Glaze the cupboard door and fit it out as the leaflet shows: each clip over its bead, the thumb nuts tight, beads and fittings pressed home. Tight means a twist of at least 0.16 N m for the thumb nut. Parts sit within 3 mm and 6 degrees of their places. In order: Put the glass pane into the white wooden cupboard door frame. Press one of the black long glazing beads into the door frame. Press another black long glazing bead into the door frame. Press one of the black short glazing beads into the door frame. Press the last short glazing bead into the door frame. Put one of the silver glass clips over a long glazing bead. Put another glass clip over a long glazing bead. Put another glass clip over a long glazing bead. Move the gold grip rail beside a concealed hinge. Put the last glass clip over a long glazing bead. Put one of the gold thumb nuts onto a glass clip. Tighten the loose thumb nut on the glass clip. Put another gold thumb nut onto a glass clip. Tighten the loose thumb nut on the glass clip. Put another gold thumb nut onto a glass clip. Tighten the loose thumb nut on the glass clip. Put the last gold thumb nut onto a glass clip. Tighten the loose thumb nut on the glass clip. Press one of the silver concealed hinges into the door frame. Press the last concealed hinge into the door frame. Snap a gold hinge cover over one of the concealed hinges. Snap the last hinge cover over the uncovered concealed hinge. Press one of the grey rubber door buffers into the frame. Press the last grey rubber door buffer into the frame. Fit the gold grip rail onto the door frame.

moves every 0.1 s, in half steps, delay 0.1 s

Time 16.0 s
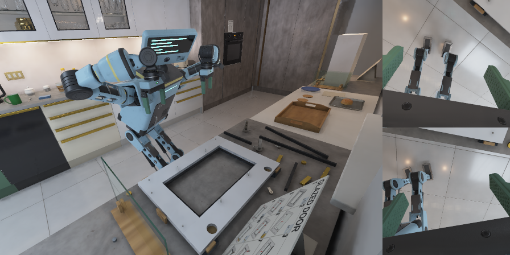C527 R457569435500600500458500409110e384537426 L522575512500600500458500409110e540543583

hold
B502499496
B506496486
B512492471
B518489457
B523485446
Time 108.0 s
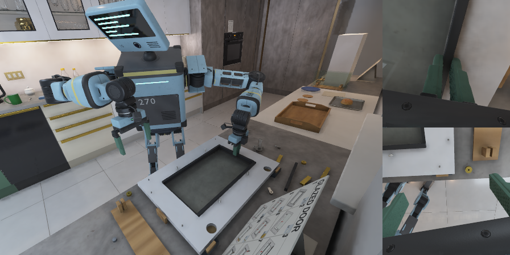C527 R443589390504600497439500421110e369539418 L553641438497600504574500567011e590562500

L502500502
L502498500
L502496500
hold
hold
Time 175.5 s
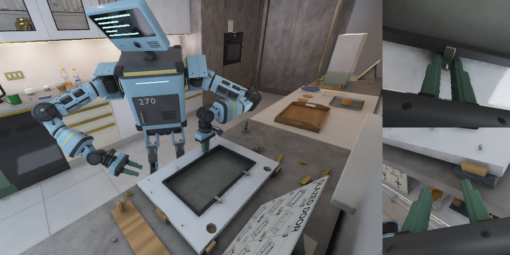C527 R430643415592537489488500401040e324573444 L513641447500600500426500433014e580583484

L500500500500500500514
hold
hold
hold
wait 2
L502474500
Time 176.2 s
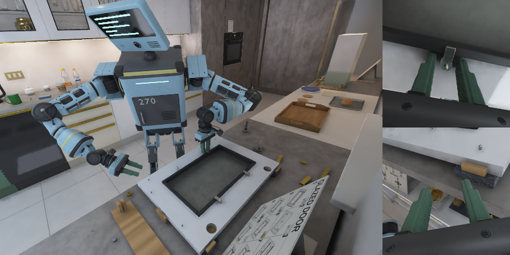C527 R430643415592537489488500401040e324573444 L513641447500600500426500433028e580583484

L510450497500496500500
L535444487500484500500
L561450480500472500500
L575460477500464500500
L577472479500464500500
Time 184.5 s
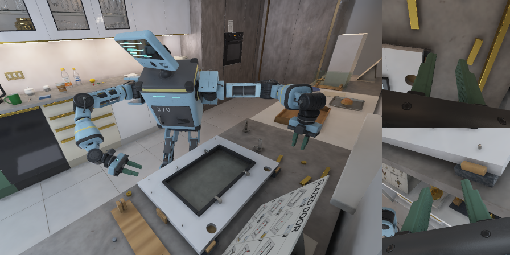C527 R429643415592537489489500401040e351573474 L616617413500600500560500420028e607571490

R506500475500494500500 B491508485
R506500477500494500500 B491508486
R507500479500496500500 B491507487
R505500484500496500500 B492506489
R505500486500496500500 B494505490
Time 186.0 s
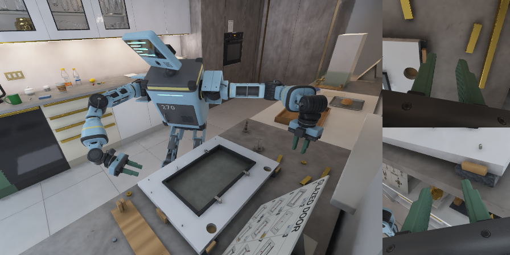C527 R429643415592537489488500401040e365577483 L613617407499600500553500415028e610571484

L524528472494494496500
L533542460492490495495
L541550455491488491500
L543556453489488491500
L541558451489488491500
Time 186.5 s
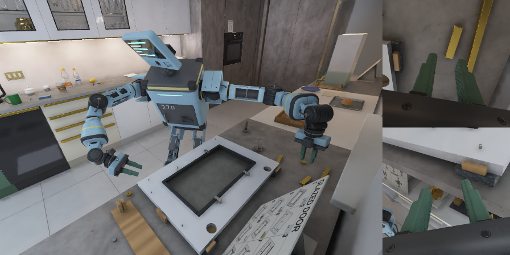C527 R429643415592537489488500401040e365577483 L621627398505600494559492420026e608576479

L541560453489488493500
L535560459491490493500
L528558470494494494500
L517554479496496496500
L511542487
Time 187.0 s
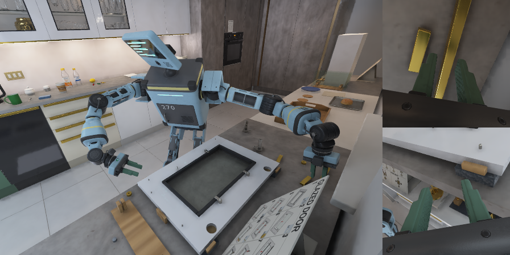C527 R429643415592537489488500401040e365577483 L630643388511599488565484426026e603586470

L506532494
L502520496
L502512498
hold
L500502500
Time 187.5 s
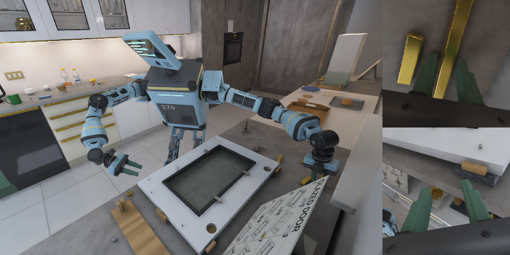C527 R429643415592537489488500401040e365577483 L631649387511599487565483426026e600590467

hold
hold
L500502500500500500474
L500504500
hold
hold
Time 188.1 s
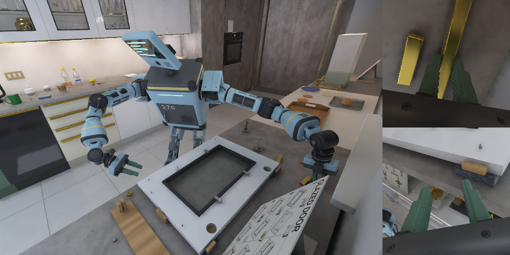C527 R429643415592537489488500401040e365577483 L631649387511598487565483426016e600590467

hold
hold
hold
L498482500500502500500
L492464505502506500500
L488466505504512502500
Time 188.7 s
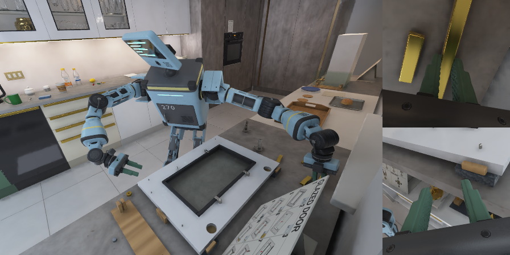C527 R429643415592537489488500401040e365577483 L630647387511599487564483425015e600589467

L482482501506518504500
L480494497508522505500
L482500499508524505500
L484500499508524505500
L484500497508524503500
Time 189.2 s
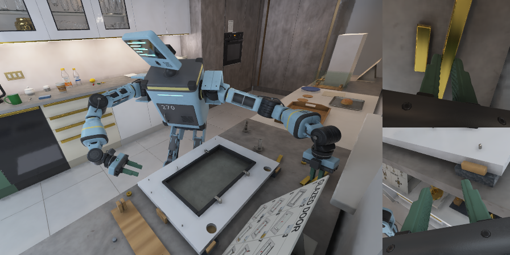C527 R429643415592537489488500401040e365577483 L626644387505600492550490414015e599588465

L482498497508524503500
L482500497508522505500
L482500499508522503500
L480500497506524504500
L479498493504526502500
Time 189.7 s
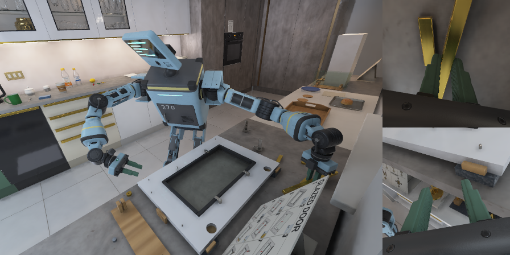C527 R429643415592537489488500401040e365577483 L621644387501600499530499405015e595589460

L477500490502526500500
L475500488500524500500
L477500488500524500500
L477500488500526500500
L477502490500526500500
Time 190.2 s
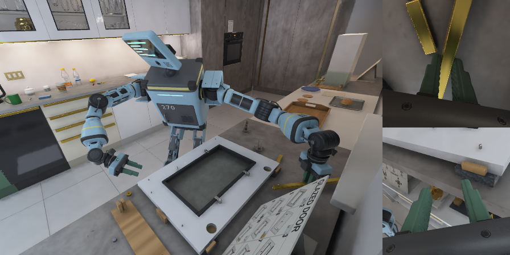C527 R429643415592537489488500401040e365577483 L615644384500600500506500400015e593589458

L479502491500522500500
L481504493500518500500
L488512495500512500500
L494520496500508500500
L498518498
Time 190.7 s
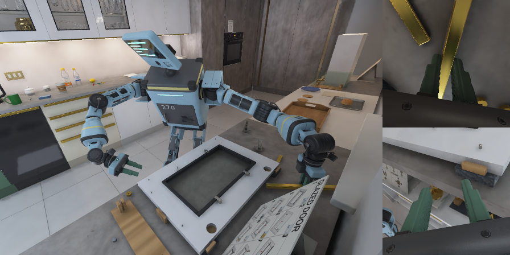C527 R429643415592537489488500401040e365577483 L610646382500600500489500401015e591590456

L498510500
L498504500
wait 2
L500500500
L500502500
L500504500
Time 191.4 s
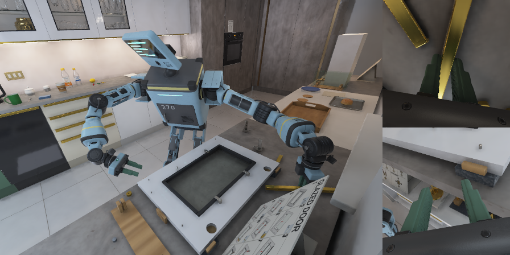C527 R429643415592537489488500401040e365577483 L610648381500600500488500401015e591592456

L500504500
L502504500
hold
L502502500
L500504500
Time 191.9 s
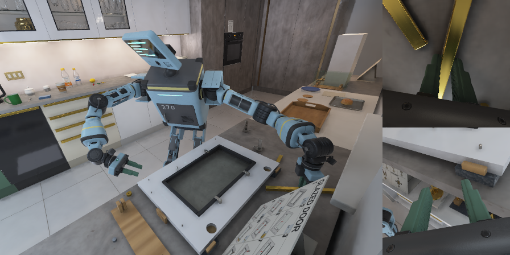C527 R429643415592537489488500401040e365577483 L610649381500600500488500401015e591592456

L500504500
L500500500
hold
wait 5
L498500502500506500500
L494500504500510500500
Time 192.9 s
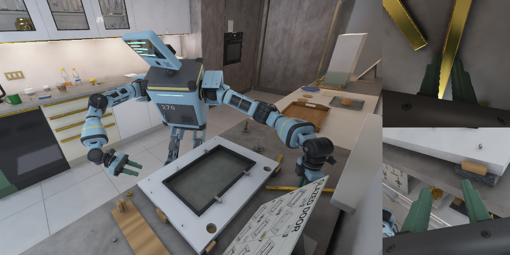C527 R429643415592537489488500401040e365577483 L610649381500600500488500401015e590592456

L492500505500514500500
L490500503500514500500
L492500505500514500500
L494500506500512500500
L496500506500512500500
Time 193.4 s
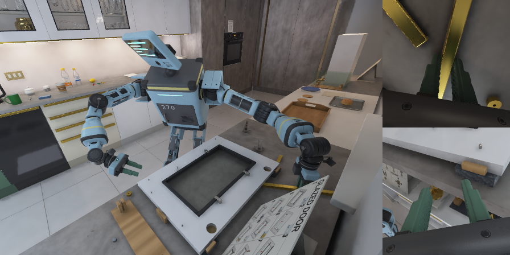C527 R429643415592537489488500401040e365577483 L608649383500600500476500403015e592592458

L496500506500512500500
L494500506500512500500
L494500506500512500500
L496500506500512500500
L496500504500510500500
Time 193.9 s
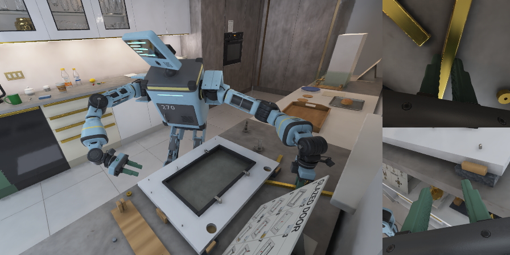C527 R429643415592537489488500401040e365577483 L607649384500600500465500406015e595592460

L496500504500510500500
L496500504500510500500
L496500502500510500500
L496502502500510500500
L496502502500510500500
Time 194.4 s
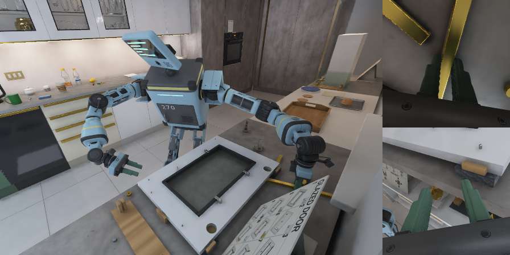C527 R429643415592537489488500401040e365577483 L606649385500600500457500410015e596592462

L496500504500510500500
L496500502500512500500
L494500502500512500500
L492500503500512500500
L492500505500512500500
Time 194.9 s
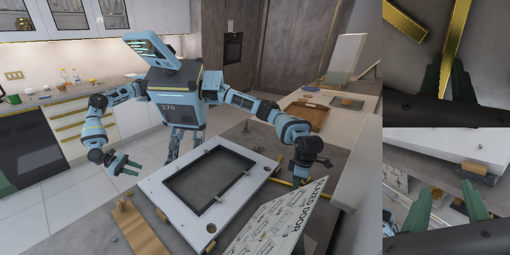C527 R429643415592537489488500401040e365577483 L605649386500600500448500415015e597591463

L492500505500512500500
L492502505500512500500
L490502503500512500500
L490502503500510500500
L490502505500508500500
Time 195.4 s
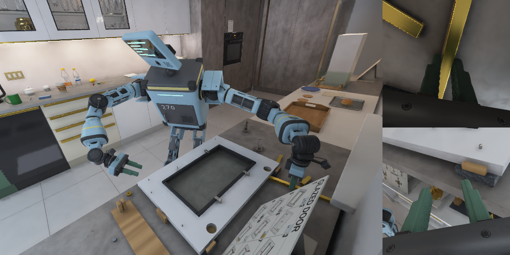C527 R429643415592537489488500401040e365577483 L602649387500600500439499421015e598591464

L490502507500506500500
L488502507
L490502505500504500500
L490502505
L490502505
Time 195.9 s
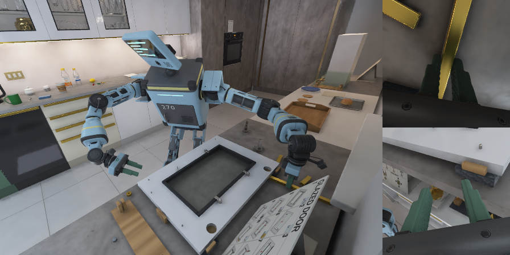C527 R429643415592537489488500401040e365577483 L600649388499600499435499424015e599591466

L490502507502502500500
L490502507
L490502507
L491502509500500500500
L493502509
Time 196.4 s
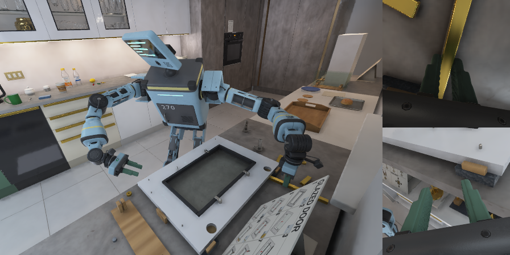C527 R429643415592537489488500401040e365577483 L597649390500600500435500424015e600590467

L492502507
L492502507
L491502509
L491502509
L491500509
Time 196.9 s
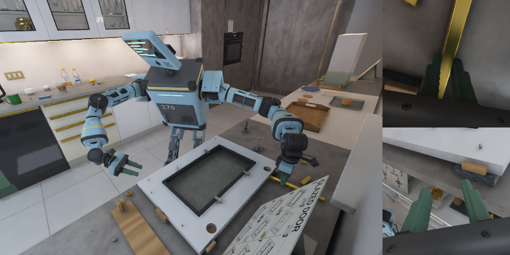C527 R429643415592537489488500401040e365577483 L595649392500600500435500424015e602589469

L491500509
L491500509
L491500509
L491500509
L492500507
